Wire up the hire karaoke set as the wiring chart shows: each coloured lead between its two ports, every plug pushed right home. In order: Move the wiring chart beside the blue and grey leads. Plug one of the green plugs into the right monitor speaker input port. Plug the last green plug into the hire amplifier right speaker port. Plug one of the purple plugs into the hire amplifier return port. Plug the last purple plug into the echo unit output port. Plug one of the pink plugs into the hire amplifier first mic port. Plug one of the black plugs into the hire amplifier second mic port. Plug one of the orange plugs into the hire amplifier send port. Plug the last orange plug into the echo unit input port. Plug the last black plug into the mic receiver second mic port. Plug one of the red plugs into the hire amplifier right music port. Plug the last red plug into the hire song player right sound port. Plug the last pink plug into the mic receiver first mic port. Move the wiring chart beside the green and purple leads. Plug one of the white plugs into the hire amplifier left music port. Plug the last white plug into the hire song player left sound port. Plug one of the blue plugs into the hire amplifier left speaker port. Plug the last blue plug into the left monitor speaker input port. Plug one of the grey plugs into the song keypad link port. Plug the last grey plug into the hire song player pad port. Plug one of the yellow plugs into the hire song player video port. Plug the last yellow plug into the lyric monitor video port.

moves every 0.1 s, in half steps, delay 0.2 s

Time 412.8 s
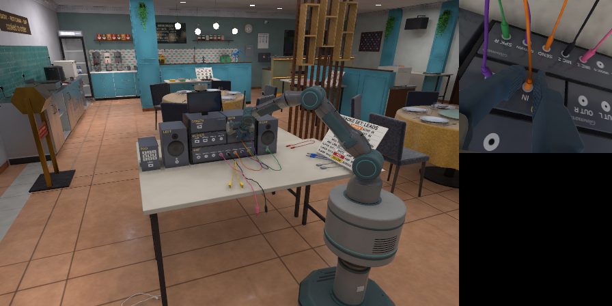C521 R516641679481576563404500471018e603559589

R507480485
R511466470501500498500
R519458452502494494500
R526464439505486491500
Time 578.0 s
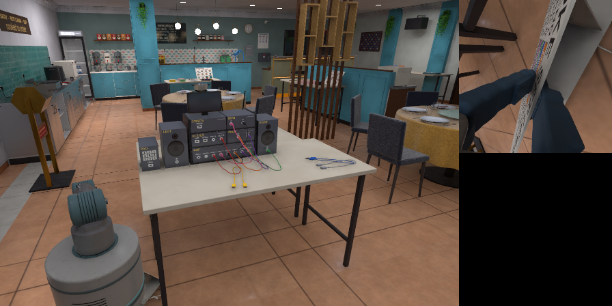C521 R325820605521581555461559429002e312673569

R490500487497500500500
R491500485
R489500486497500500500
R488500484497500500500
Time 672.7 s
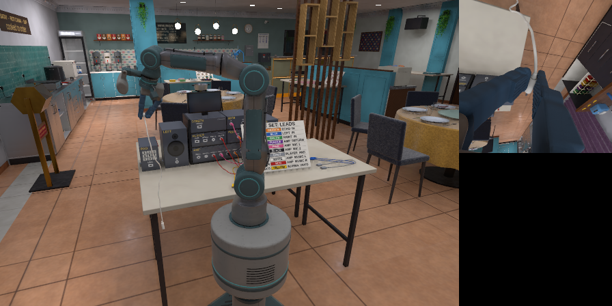C521 R408569533467592522408474469009e522528507

hold
hold
hold
hold
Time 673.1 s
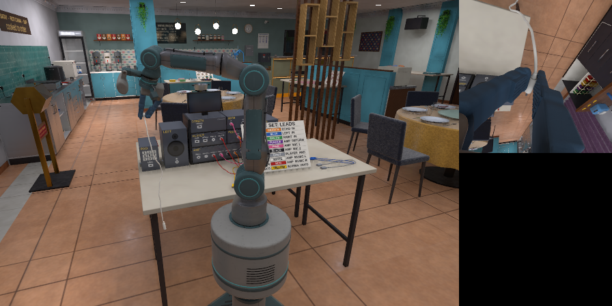C521 R408569533467592522408474469009e522528507

hold
hold
B500497500
B502489500
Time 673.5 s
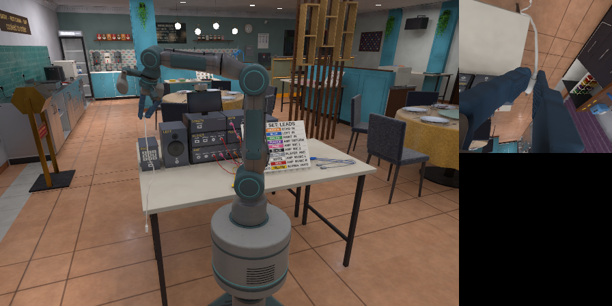C521 R408569533467592522408474469009e522528507

B504477500
B505466500
B506456500
B508447500
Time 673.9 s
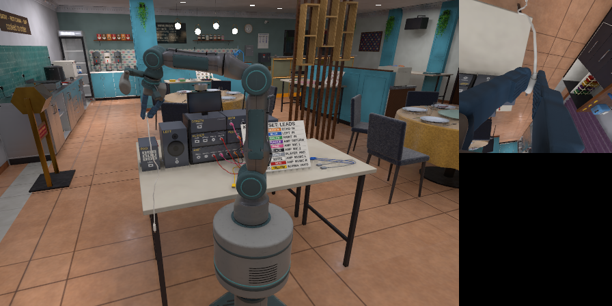C521 R412569535467592522408475469009e526528509

B509440501
B510436501
B510433500
B510433500
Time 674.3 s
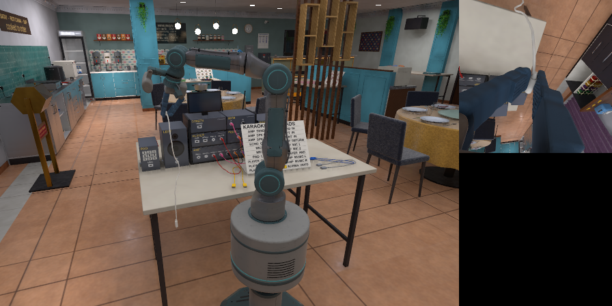C521 R433569542467592522408475469009e547528516

B510434500
B510438500
B509444500
B507452501
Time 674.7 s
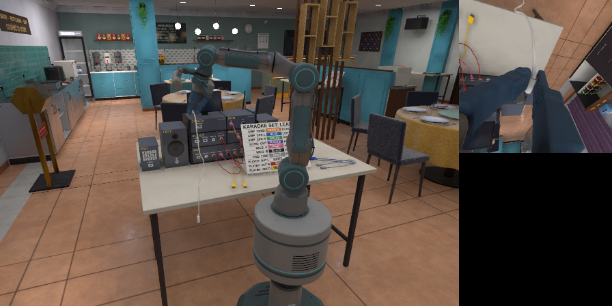C521 R460569551467592522408474469009e573528525

B506461501
B504472500
B502484500
hold
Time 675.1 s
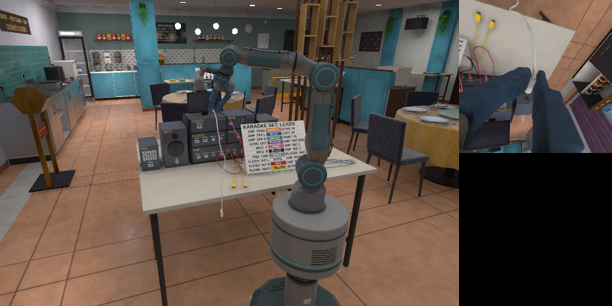C521 R480569557467592522409474469009e593528532

hold
hold
hold
hold
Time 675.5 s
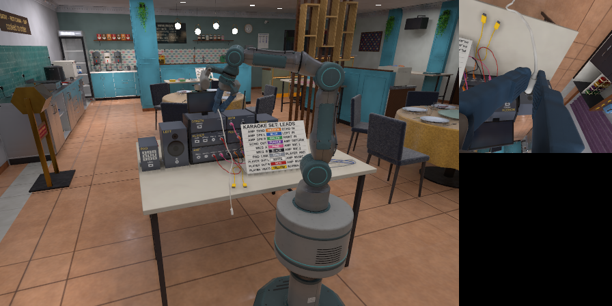C521 R484569558467592522408474469009e597528533

hold
hold
R502510509500500498500
R500526518
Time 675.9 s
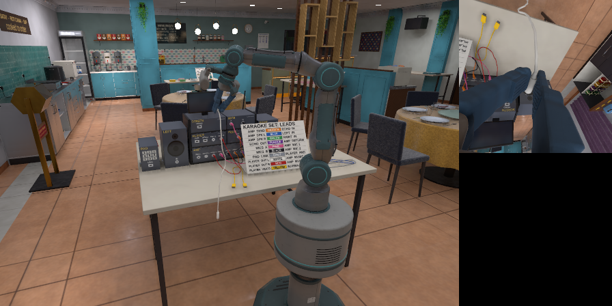C521 R483569558467592522408474469009e597528533

R496540530501500496500
R495546536501500494500
R494552540501500494500
R494554540503500495500
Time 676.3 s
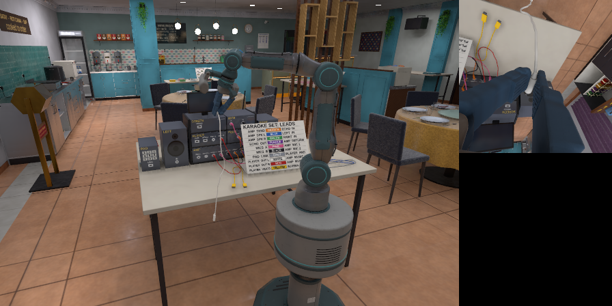C521 R483574562468592522408476469009e595528533

R493552541503500495500
R493552541501500494500
R495550540501500496500
R498550541503502497500
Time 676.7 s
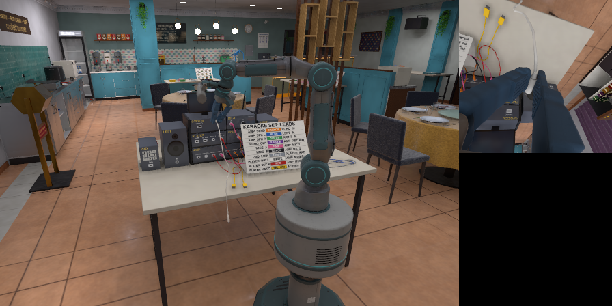C521 R481586571473593523407481468009e590528534

R496548540503502495500
R494552540501500494500
R490552539501500494500
R493550537501500494500
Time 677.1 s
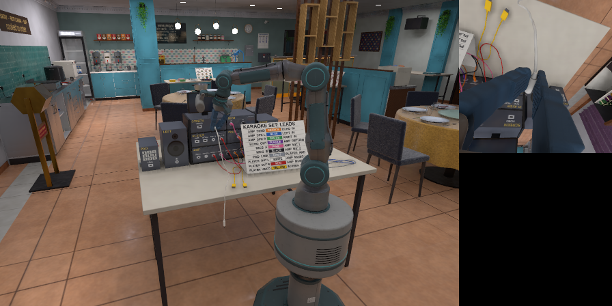C521 R479597580477594524406485469009e584529536

R492548537502500494500
R491548541503500497500
R490550543503500497500
R492548545501498496500
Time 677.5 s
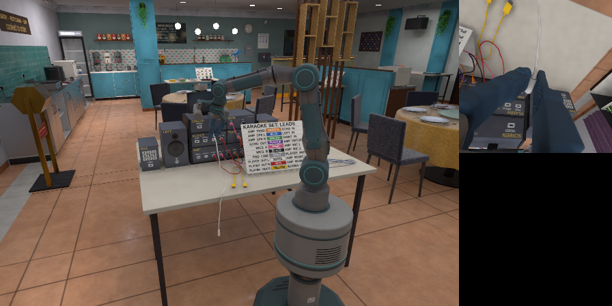C521 R477608588481595524406489469009e577530540

R493548546
R497546547501498498500
R497546545503500497500
R498544547503500497500
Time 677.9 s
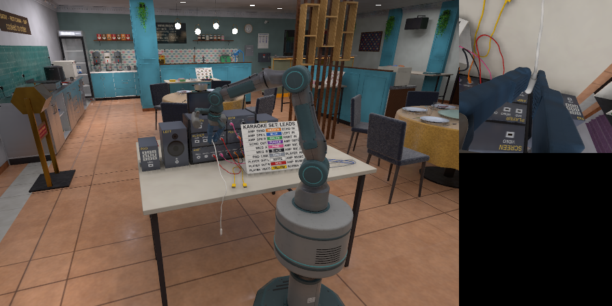C521 R474619598483596524406492468009e569532545

R494544546
R494544546501498498500
R494546546501498496500
R494546551
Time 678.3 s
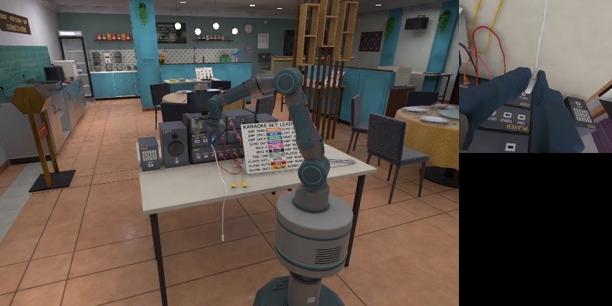C521 R473630609485596525406494467009e562535551

R494544551503500497500
R494544549503498497500
R493546546501498496500
R492546546
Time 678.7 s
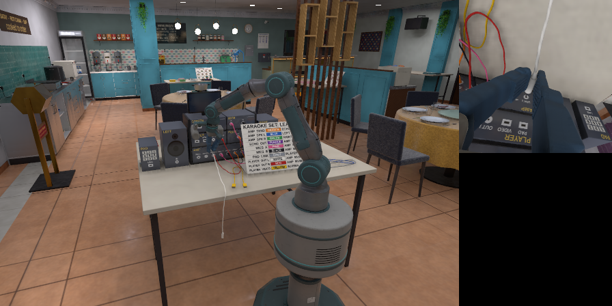C521 R471640619488596525406497466009e554540558

R494546547501500498500
R493542549
R494540551503500499500
R495538554
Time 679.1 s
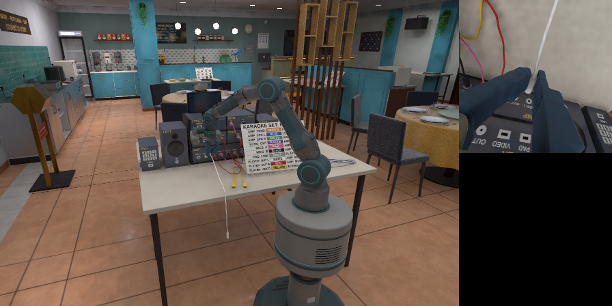C521 R469651629490596525406499466009e547546565

R498538552
R498540552
R498540552
R496536552
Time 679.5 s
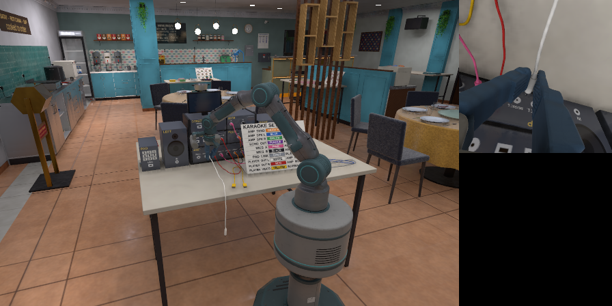C521 R468660641491596526406500466009e541553573

R493530547
R491522541
R492510533
R493502525
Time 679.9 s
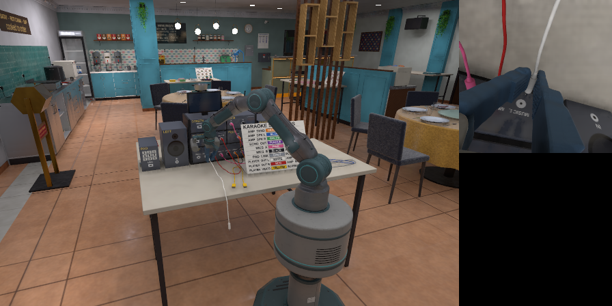C521 R466668652491596526406500466009e537561581

hold
hold
R503496499
hold
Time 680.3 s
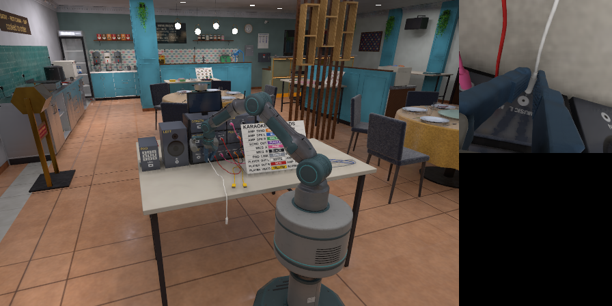C521 R465670657491596526406500466009e535565585

hold
hold
R503494499
R504494501
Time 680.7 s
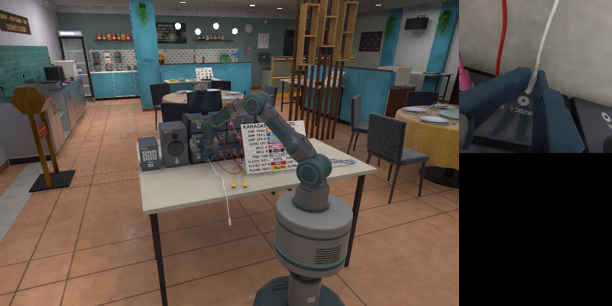C521 R465670657491596526406500466009e535565585

hold
hold
hold
hold
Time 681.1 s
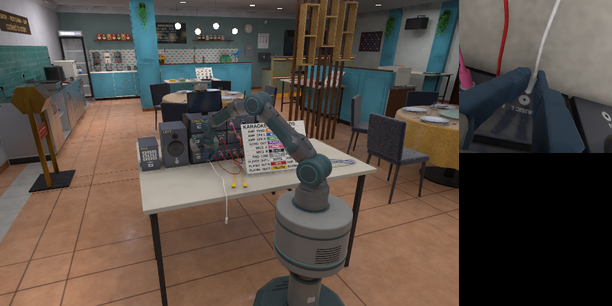C521 R465670658491596526406500466009e535565585

hold
hold
hold
hold
